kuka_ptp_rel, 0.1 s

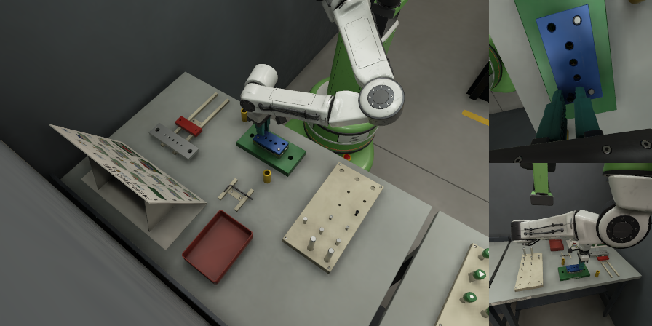R joints -58 74 117 128 -60 -80 16, 587 -41 76, 0 -1 -100, 100 -5 0, 16. Torso joints 535. Base. Camera 1148 389 993, -39 -37 -85, -61 79 -6

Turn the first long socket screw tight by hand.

PTP_REL {A1 -1.58, A2 -2.50, A3 -1.21, A4 0.08, A5 1.04, A6 -2.76, A7 -9.68}
